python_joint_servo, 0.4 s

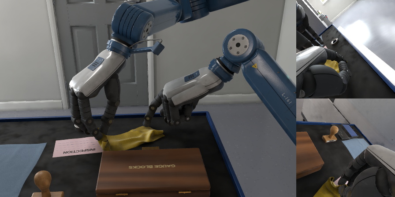R joints 72 11 -79 80 51 -62 40, 811 171 47, -2 5 -100, 85 53 1, 0, tips 22 63 174, 31 80 178, 6 76 177, -18 74 172, -40 77 155. L joints 21 28 -37 131 10 -95 42, 609 113 5, 9 -1 -100, -99 10 -9, 0, tips 47 -111 134, 41 -157 172, 8 -57 90, -14 -54 83, -31 -53 77. Torso joints 468. Camera 702 853 453, -1 -90 -43, -100 3 -2
right.servo_j([1.263, 0.195, -1.374, 1.403, 0.891, -1.085, 0.699])
right.gripper.move(0.000)
right.move_thumb(0.022, 0.063, 0.174)
right.move_index(0.031, 0.080, 0.178)
right.move_middle(0.006, 0.076, 0.177)
right.move_ring(-0.018, 0.074, 0.172)
right.move_little(-0.040, 0.077, 0.155)
left.servo_j([0.371, 0.492, -0.653, 2.290, 0.180, -1.651, 0.738])
left.gripper.move(0.000)
left.move_thumb(0.047, -0.111, 0.134)
left.move_index(0.041, -0.157, 0.172)
left.move_middle(0.008, -0.057, 0.090)
left.move_ring(-0.014, -0.054, 0.083)
left.move_little(-0.031, -0.053, 0.077)
torso.move(0.468)

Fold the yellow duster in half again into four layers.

right.servo_j([1.289, 0.205, -1.372, 1.416, 0.918, -1.102, 0.698])
right.move_thumb(0.024, 0.078, 0.167)
right.move_index(0.029, 0.067, 0.173)
right.move_middle(0.006, 0.072, 0.175)
right.move_ring(-0.018, 0.073, 0.172)
right.move_little(-0.039, 0.078, 0.155)
left.servo_j([0.360, 0.488, -0.663, 2.312, 0.176, -1.682, 0.743])
left.move_index(0.041, -0.152, 0.174)
